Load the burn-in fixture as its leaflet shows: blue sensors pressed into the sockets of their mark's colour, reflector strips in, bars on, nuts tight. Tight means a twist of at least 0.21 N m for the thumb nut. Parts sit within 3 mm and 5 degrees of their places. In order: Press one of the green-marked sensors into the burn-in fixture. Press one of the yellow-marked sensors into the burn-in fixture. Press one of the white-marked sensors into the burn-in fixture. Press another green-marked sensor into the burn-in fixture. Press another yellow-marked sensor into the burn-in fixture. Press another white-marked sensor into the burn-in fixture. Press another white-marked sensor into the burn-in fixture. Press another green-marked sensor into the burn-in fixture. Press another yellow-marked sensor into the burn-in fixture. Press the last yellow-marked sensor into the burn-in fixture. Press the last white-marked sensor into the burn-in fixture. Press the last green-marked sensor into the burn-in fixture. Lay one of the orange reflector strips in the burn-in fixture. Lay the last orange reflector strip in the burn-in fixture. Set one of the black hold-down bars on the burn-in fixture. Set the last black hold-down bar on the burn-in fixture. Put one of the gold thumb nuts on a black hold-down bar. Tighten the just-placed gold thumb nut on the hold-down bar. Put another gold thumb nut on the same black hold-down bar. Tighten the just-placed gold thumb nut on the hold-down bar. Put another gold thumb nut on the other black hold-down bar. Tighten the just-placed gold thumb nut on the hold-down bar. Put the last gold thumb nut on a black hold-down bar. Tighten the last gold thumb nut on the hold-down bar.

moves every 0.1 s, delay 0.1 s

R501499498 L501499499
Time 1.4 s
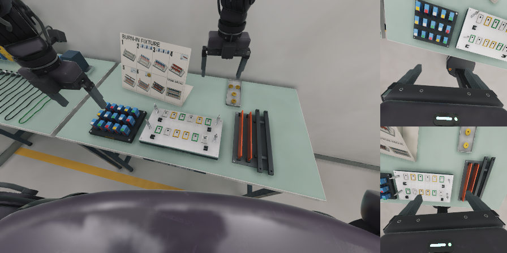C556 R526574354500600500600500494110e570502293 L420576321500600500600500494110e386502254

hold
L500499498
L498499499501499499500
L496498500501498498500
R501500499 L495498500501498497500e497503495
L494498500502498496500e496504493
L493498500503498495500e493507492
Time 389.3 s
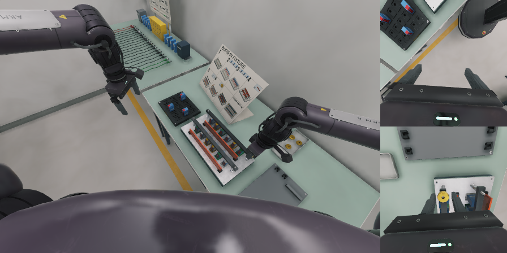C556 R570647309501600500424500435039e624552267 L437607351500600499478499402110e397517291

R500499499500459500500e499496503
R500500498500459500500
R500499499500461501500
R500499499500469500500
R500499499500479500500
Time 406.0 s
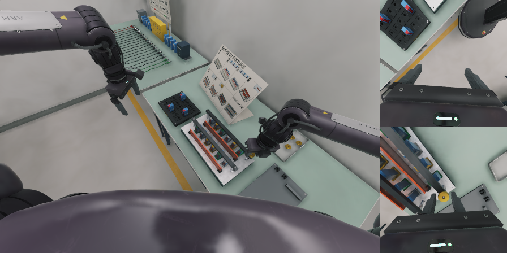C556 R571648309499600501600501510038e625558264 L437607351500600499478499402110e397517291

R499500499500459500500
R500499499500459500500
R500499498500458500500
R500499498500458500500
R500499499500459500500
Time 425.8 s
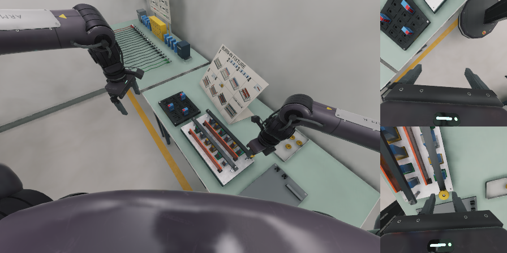C556 R571643309499600500590501543042e625555264 L437607351500600499478499402110e397516291

R506480500500484500500e502482499
R511480501500483500500e503483496
R517487504500482500500e502484494 Le502499502
R521497505500482500500e503490493
R522501507500482500500
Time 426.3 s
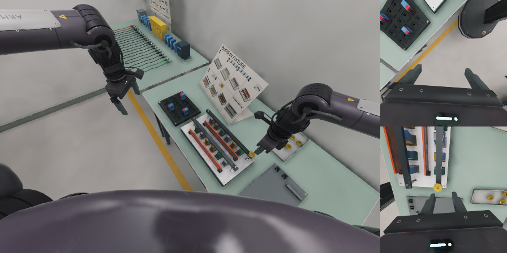C556 R577635311499600500572501570042e626546262 L437607351500600499478499402110e397516291

R523503507500482500500
R523503507501482500500
R523503507501482499503
R523503506500482499500
R523502506500482500500
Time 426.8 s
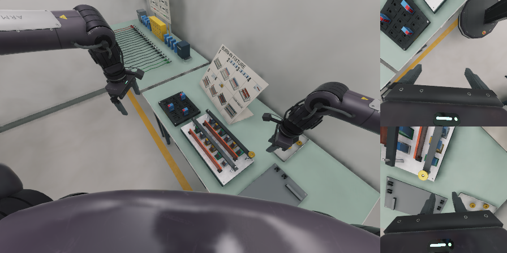C556 R590637316500600500543500590042e628546257 L437607351500600499478499402110e397516291

R523502506500482500500
R523502506501482500503
R523503506501481500496
R523503505500481499495
R523502505500482499500
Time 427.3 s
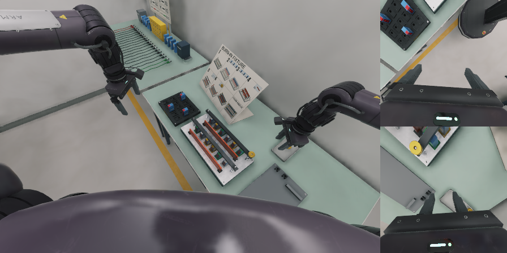C556 R603639320499600500509500600045e629546254 L437607351500600499478499402110e397516291

R522502506500482500505
R522502507500482500500
R523501506501482500500
R523502506501482500500e498497505
R522503506500482499500e497496509
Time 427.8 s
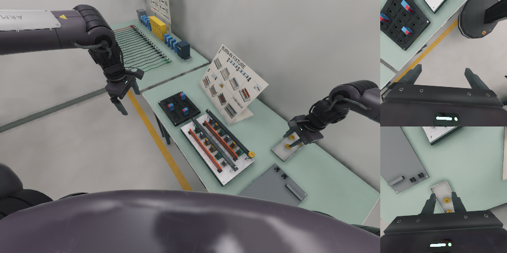C556 R616640324499600500475500597040e629547255 L437607351500600499478499402110e397516291

R521503507500482499500
R521504507500482500500
R520507506501482500500
R519510505501482500500
R517514504500482500500
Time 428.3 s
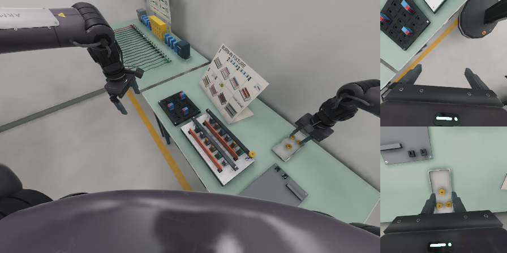C556 R628643328499600500443500582040e627545258 L437606351500600499478499402110e397516291

R513518503500482499500
R510520503501482499500
R507520502500482500500
R504519501500483500500
R501518500501485500500
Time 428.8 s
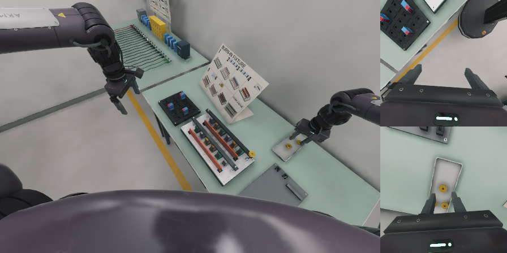C556 R634654330500600499418500558040e625547265 L437606351500600499478499402110e397516291

R500515499501489500500
R500512499500492500500
R500509499
R499507499
R499504499
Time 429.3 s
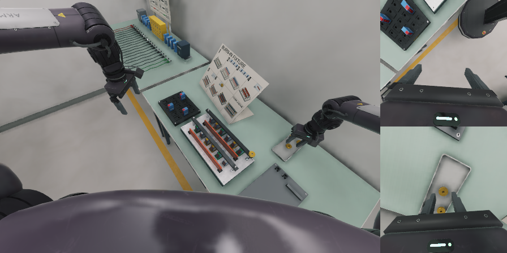C556 R635662330499600499410500544040e623550268 L437606351500600499478499402110e397516291

R499502499
R499501498
hold
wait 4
R498498499
hold
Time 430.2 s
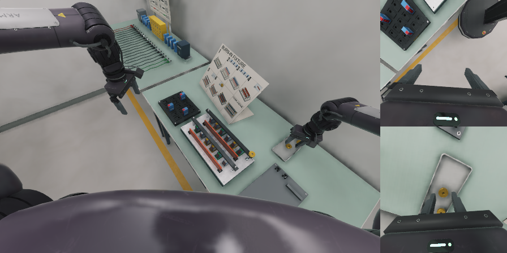C556 R634663330500600499410500544040e623551269 L437606351500600499478499402110e397516291

hold
hold
R500501499
R500504499
R499507499
R499509499501499499500
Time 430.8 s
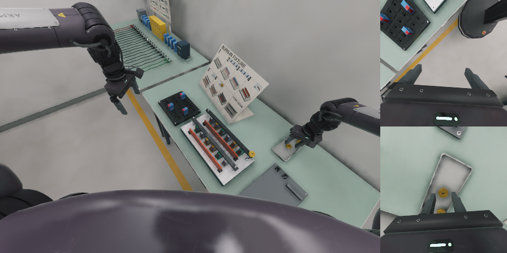C556 R634664330499600499410500544040e622552269 L437606351500600499478499402110e397516291

R499509499
R499507499
R499504499
R499502498
hold
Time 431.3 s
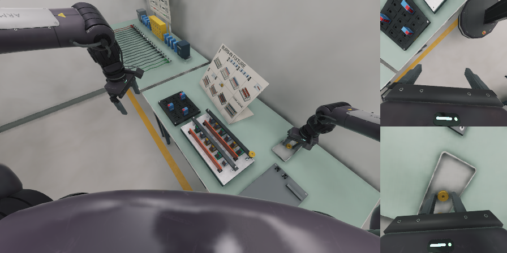C556 R634669330500600500410500543040e622554270 L437606351500600499478499402110e397516291

R500499499
hold
R499499499
hold
R499500499
R500500499500500500496
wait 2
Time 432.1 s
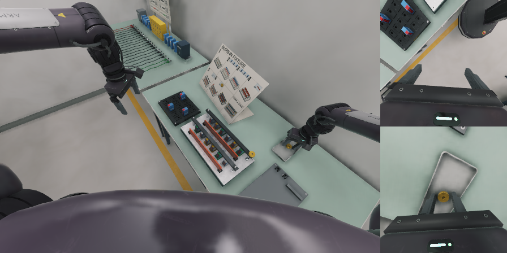C556 R635670330500600500410500543040e621554271 L437606351500600499478499402110e397516291

R499499499
R499499499500500499496
hold
R499499499500500500496
hold
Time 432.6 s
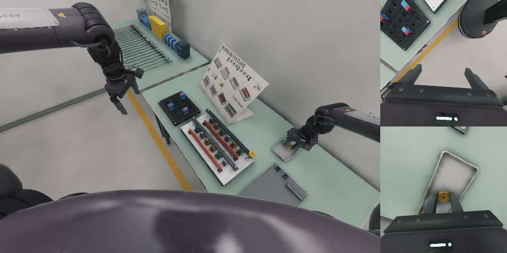C556 R635670330501600500410501543032e621554271 L437606351500600499478499402110e397516291

R499499499500500500496
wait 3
R499496499
R499492499501500500506
R499487499501497500500
R499483498500493500500
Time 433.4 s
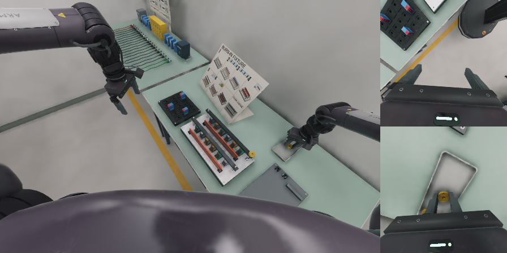C556 R635668330501600500410501543027e622554270 L437606351500600499478499402110e397516291

R499477498500490500500
R499472497500487500500
R498467498499484500500
R496464499499482500500
R492463501500482500500
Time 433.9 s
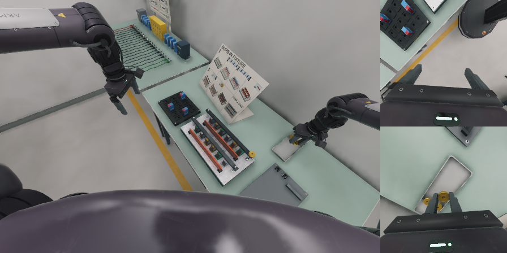C556 R634655330501600500403501523027e624547265 L437606351500600499478499402110e397516291

R488464501500482500500
R481468503500482500500
R475474504500482500500
R470480506499482500500
R466485507499482500500
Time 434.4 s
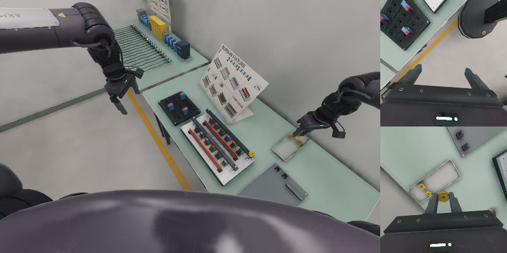C556 R626637332501600501401501487027e626541261 L437606351500600499478499402110e397516291

R464490507500481500500
R463493506500481500500
R463495505500482500500
R462496505500482501500
R463497506500482501500e489493519
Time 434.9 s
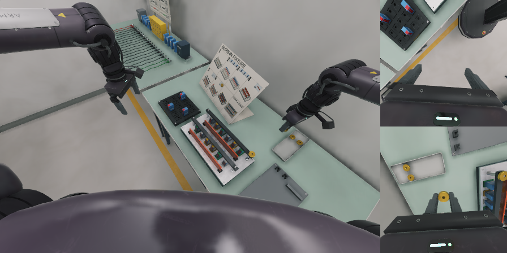C556 R607632336501600500412501453027e623538267 L437606351500600499478499402110e397516291

R464497507500482500500
R464497508500482500500
R464498509500482500500
R464498509501482501500
R464498509500482501500
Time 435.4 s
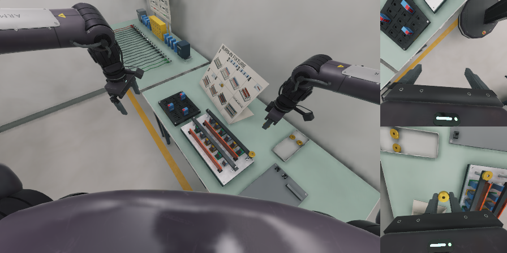C556 R585632341500600500436500423027e615535279 L437606351500600499478499402110e397516291

R465498510500482500500
R466497512500482500500
R466497514500482500500
R466498516501482500500e472495524
R468498517501482500500
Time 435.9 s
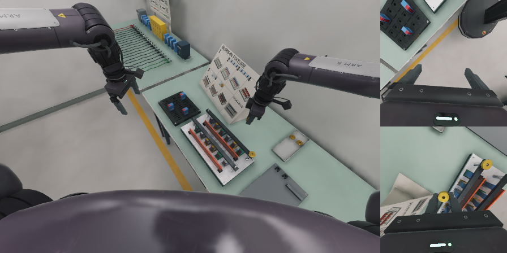C556 R568631347500600500463500407027e606534289 L437606351500600499478499402110e397516291

R469498517500482500500
R468499517500481500500
R469499519500481501500
R469498520501482501500
R469498520501482500500
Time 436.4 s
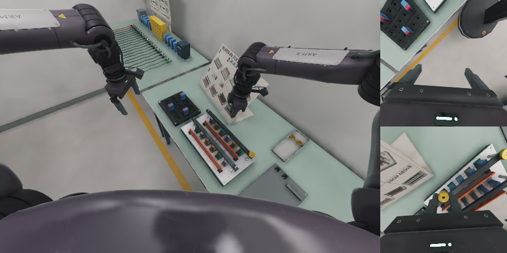C556 R550631357500600500498500400027e589533300 L437607351500600499478499402110e397516291

R469498519500482500500
R470499518500482500500
R473499517501484500500
R477500515501486500500
R481503513501488500500
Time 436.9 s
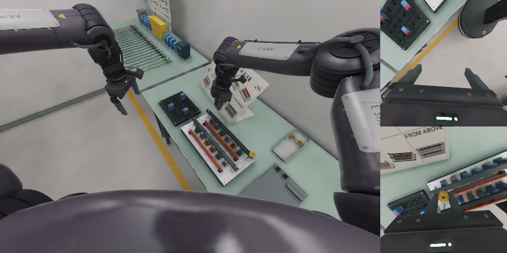C556 R533631368500600500532500405027e569534307 L437607351501600499478499402110e397516290

R485506510500492500500
R491507506500496500500
R495507502
R499506500
R501505499
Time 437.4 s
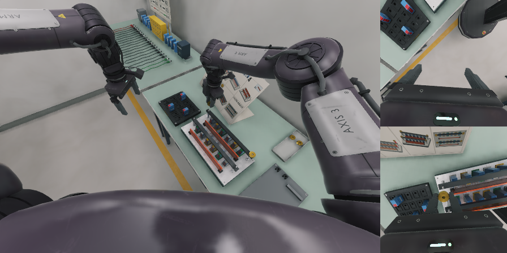C556 R526634374500600500544500410027e556539308 L437607351501600499478499402110e398516290

hold
hold
hold
hold
R502499497
R504499496
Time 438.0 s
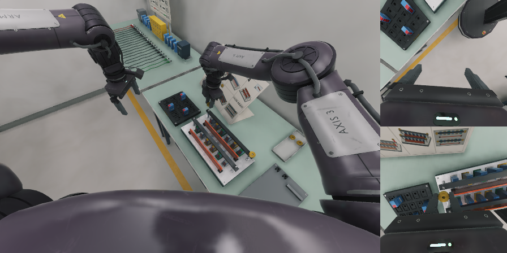C556 R525636374500600500544500410027e555540309 L437607351501600499478499402110e397516291

hold
hold
hold
R502501498
R502503498
R502506498
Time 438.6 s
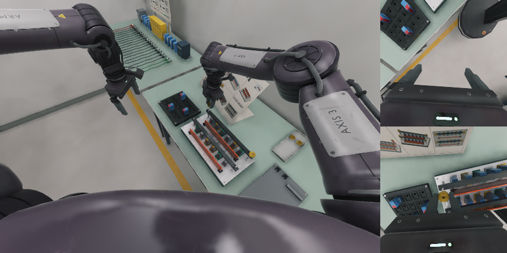C556 R526636374500600500544500410027e556540309 L437607351501600499478499402110e397516291

R503508499
R503509499
R502509498
R501507498
R501506498
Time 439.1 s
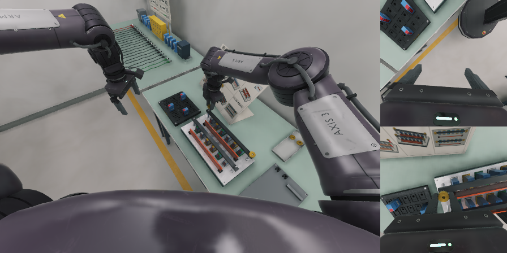C556 R527640375500600500544500410027e555543309 L437607351501600499478499402110e397516290

R502504497
R502501497
hold
R501499498
hold
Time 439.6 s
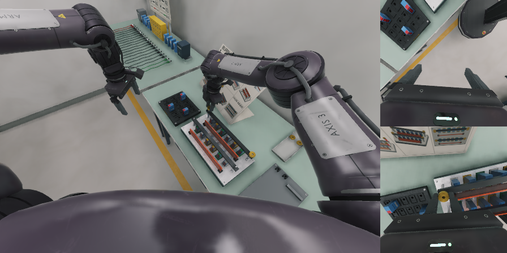C556 R527643375500600500544500410027e555544309 L437607351501600499478499402110e397516291

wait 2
R501500498
R500500499
hold
R501500497
R502501497
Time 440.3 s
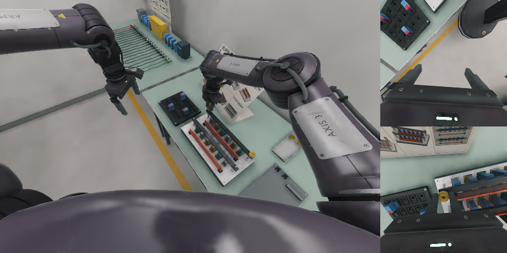C556 R526643375500600500544500410027e553545309 L437607351501600499478499402110e397516290

R502501497
R501501497
R501501497
R501501497
hold
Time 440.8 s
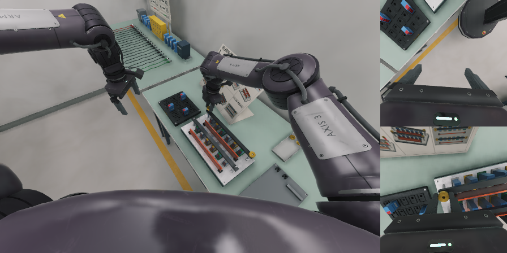C556 R526644375500600500544500410027e553546309 L437607351501600499478499402110e397516291

R501500498
R502501498
R502501497
R502501497
R501501498
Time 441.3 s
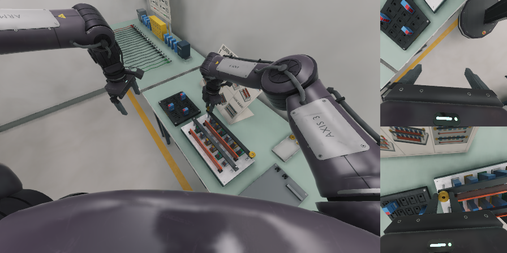C556 R526645375500600500544500410027e553546309 L437607351501600499478499402110e398516291

hold
R501500498
R501500498
R502501498
hold
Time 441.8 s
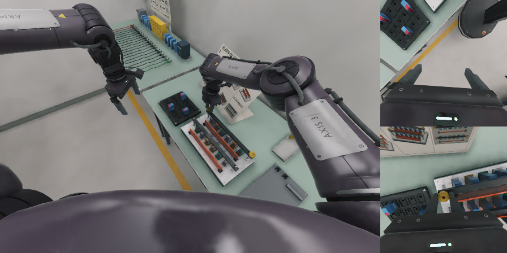C556 R526646375500600500544500410027e553547309 L437607351501600499478499402110e398516291

R501500498
R501499498
hold
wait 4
R501499498500508500507
R501499498500518500500
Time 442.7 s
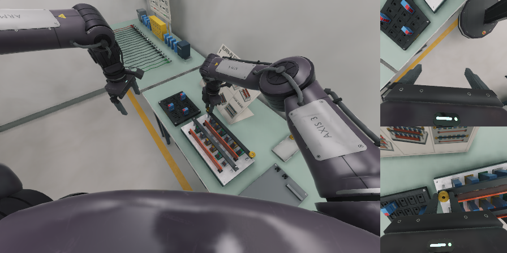C556 R526646375500600500544500410027e553547309 L437607351501600499478499402110e397516291

R501499498501529500500
R501499498501538500500
R502499498500543500500
R502499498500543501500
R502499498501543501500
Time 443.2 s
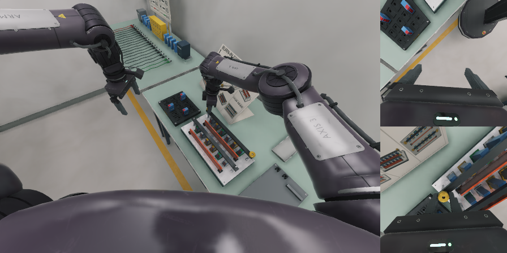C556 R526646375500600500487500401028e552551309 L437607351501600499478499402110e397516291

R502500499501543500500
R502500499500543500500
R502500499500543500500
R502500499501543500500e494505499
R502500498501543500500e498502500
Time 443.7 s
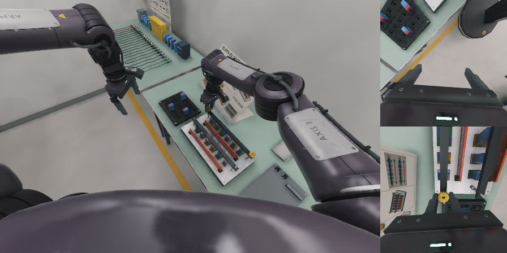C556 R526646376500600500419500442028e551555309 L437607351501600499478500402110e398516291

R502500498501543500500e498501500
R502500497500543500500e496503500
R502500497500543500500e495503500
R502500497500542500500e495503499
R502500496500542500500e495503499
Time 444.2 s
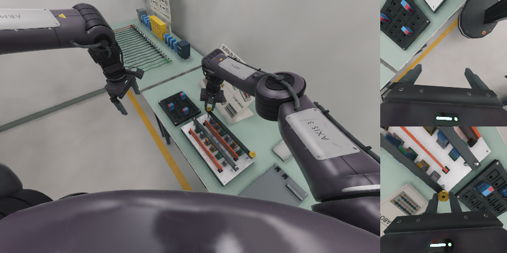C556 R526646376500600500404500529027e552555308 L437606351501600499478499402110e398516291

R502500497501543500500e495503499
R501500497500543500500e493502499
R501500497500543500500e493503499
R501500497500543500500e494504499
R501500497500543500500e494502499
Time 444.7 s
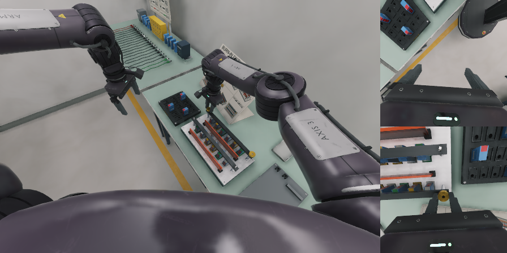C556 R527646376500600500449500586027e552555309 L437607351501600499478499402110e397516291

R501500497501543500500e495502499
R500500497501542500500e495503499
R500500498500543500500e493502500
R500500498500543500500e493503500
R500500498501543500500e495503499
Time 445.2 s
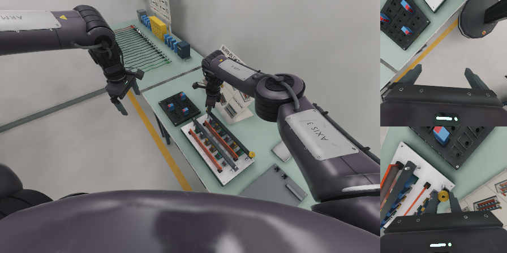C556 R527646376501600499528501596027e551555309 L437607351500600499478499402110e397516291

R500500498501543500500e495501499
R500500499501542501500e495502499
R500500499501542501500e495503499
R501500499501543500500e495502499
R501500499501541500500e495502500
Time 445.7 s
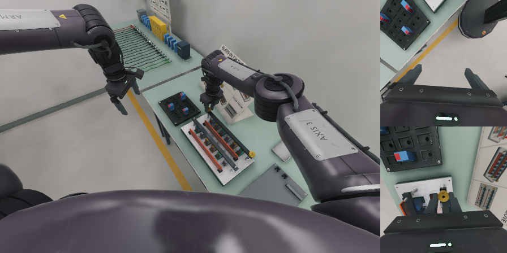C556 R527647375500600499589500545027e551556309 L437607351501600499478500402110e397516291

R501499500501533500500e495502500
R502499500501522500500
R502499500501511500500
hold
hold
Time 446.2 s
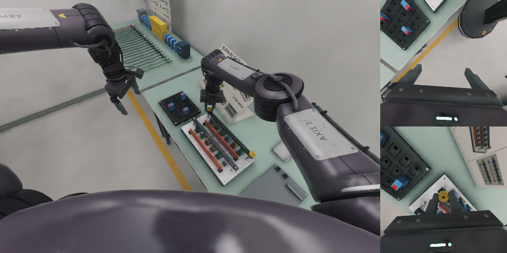C556 R526646375500600499600500494027e551556309 L437607351501600499478499402110e398516291

R501499497500500500500
hold
hold
hold
R501498497
R501498497500500500500
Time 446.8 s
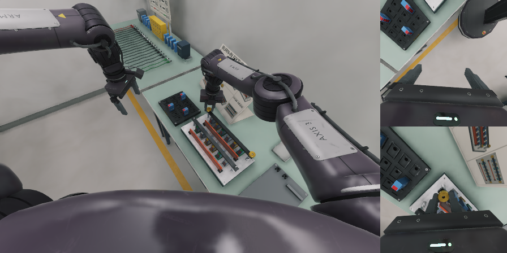C556 R526646375500600498600500493027e550556308 L437607351501600499478499402110e397516291

hold
hold
R501498497501499500514
R501499497501499500510
hold
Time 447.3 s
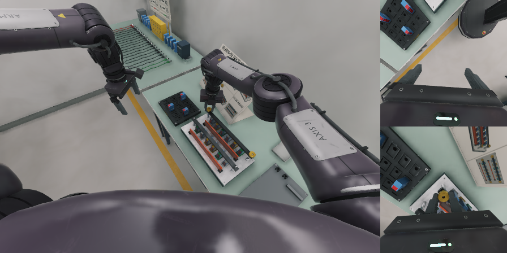C556 R526646374500600498600499493027e550556308 L437607351501600499478499402110e397516291

hold
R501499496500500500500
R502499496501495500500
R503499498501487501500
R504499498500476501500
